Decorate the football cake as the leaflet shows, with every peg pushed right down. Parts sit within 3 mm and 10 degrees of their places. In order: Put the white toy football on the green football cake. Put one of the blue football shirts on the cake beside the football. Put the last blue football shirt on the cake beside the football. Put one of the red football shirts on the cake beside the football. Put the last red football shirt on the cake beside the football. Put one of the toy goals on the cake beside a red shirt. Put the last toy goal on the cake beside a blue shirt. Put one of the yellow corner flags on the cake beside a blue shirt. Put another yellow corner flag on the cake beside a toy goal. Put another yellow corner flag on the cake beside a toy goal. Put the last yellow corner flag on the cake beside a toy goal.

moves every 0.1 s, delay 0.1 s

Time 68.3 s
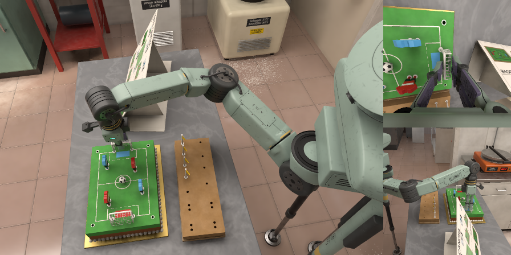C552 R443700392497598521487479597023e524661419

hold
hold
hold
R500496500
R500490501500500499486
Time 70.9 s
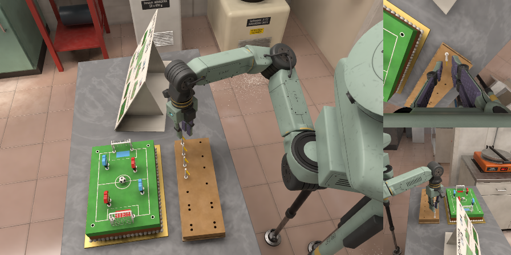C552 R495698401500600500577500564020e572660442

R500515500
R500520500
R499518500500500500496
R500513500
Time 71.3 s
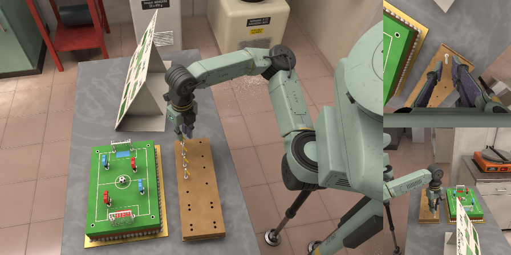C552 R495703401500600500577500563020e572662443

R500508500500500500480
R500504500
hold
hold
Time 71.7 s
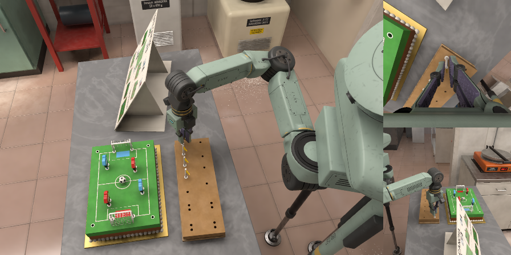C552 R495707401500600500577500563006e572663443

hold
hold
hold
hold
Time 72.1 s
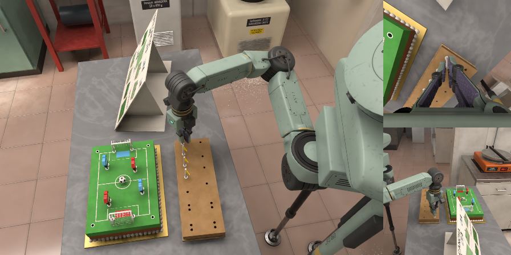C552 R495707401500600500577500563005e572663443

R500499500
R500494500
R500486500
R499472500
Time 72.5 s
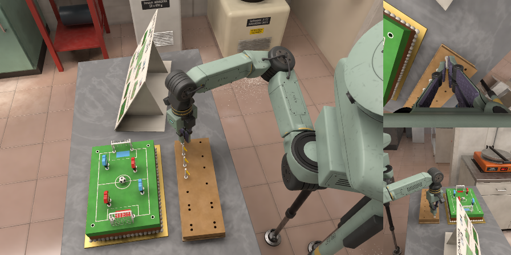C552 R495706401500600500577500563005e572662443

R498459500
R491450499500502500500
R482449497500504500500
R467457493500508500500
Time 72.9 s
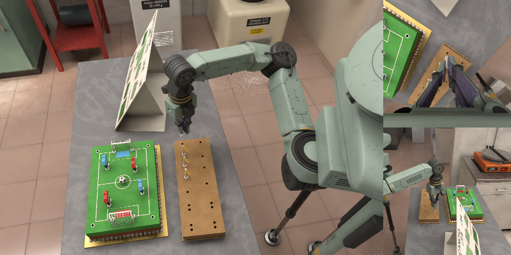C552 R493691401500600500578500563005e571655440

R453468490500511500500
R443483489500512500500
R438493489501513501500e447492472
R436499490501514501500e446499470
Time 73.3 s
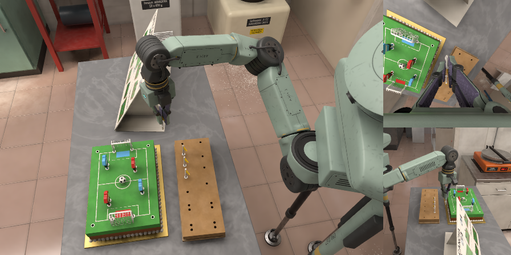C552 R476677398501600499586499551005e554645431

R435500490501515501500
R433500490501515501500
R434501490501514502500
R439505490501513502500
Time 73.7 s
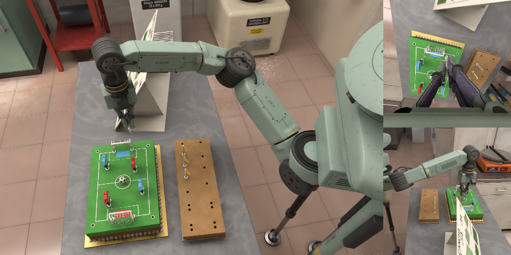C552 R446676394502600499595498531005e525646411

R445509491501512502500
R456518492501510502500
R467528493502508501500
R480533497
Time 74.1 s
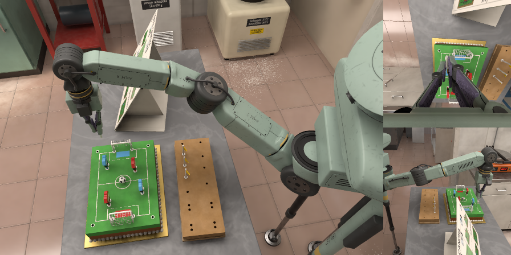C552 R426681390501600499599500516005e509652393

R490532498501502501500
R497523500
R499513500
R500506500
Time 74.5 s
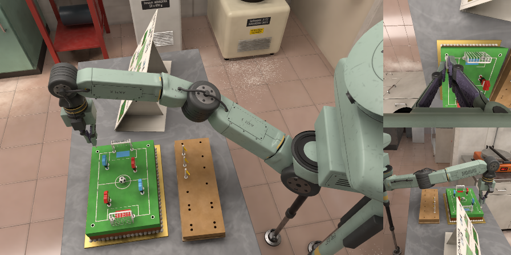C552 R422692389500600500599500513005e509656396

hold
hold
hold
R500501499
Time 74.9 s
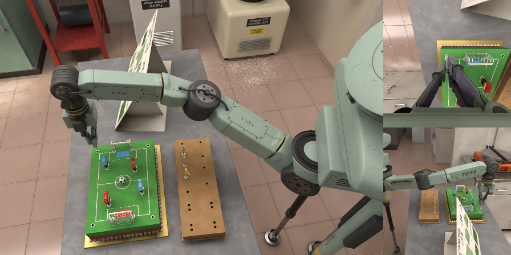C552 R422693389500600500599500513005e509656396

R499503498500502500500
R499504497500503500500
R500506498
R500506499
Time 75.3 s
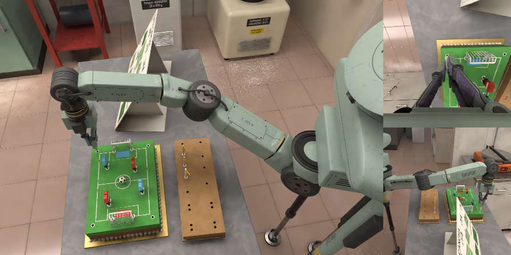C552 R422694388500600500599500511005e509657396

R500506500
R500506500
R500506500
R500506500
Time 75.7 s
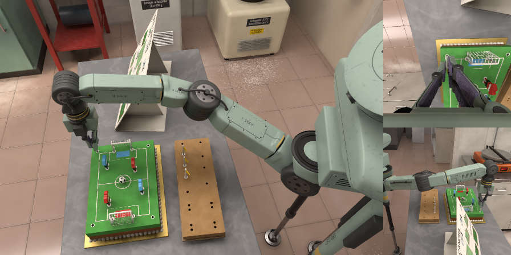C552 R422697388500600500599500510005e509658398

R500506500
R500506500
R500506500
R500506500
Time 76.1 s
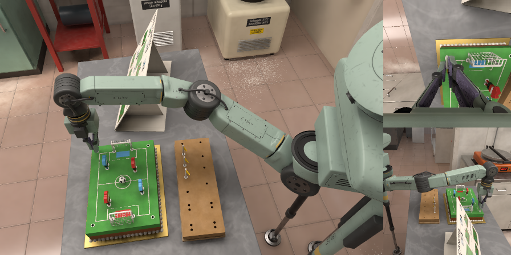C552 R422699388500600500599500510005e509659399

R500506500
R500505500
hold
hold
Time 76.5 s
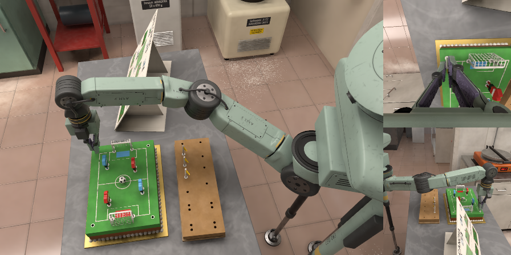C552 R422700388499600500599501510005e510659400

R500501500
R500501500500500500500
hold
hold
R500500500
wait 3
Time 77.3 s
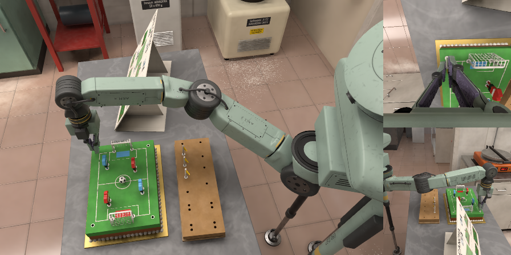C552 R422700388499600500599501510005e510659400

R500500500500500500514
hold
hold
hold
hold
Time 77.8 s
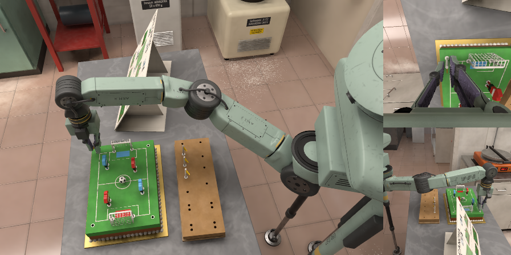C552 R422700388499600500599501510020e510659400

hold
R500499500
R499496500
R499490500
R500477500500500499500
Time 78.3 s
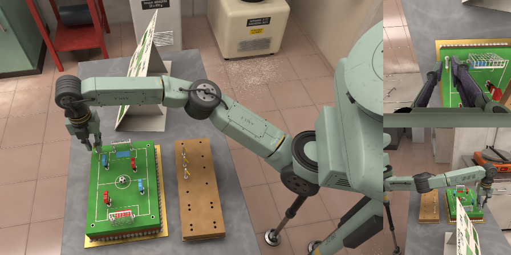C552 R422699389499600500599501510020e509658399

R502468501
R509473501500498500500
R518485501500496500500
R533495503500492500500
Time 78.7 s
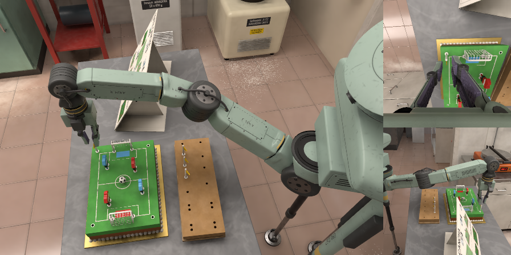C552 R424689388500600500599500512020e511654398

R547499503500489500500
R559500503500487500500
R565500502499486499500
R567501502499485499500
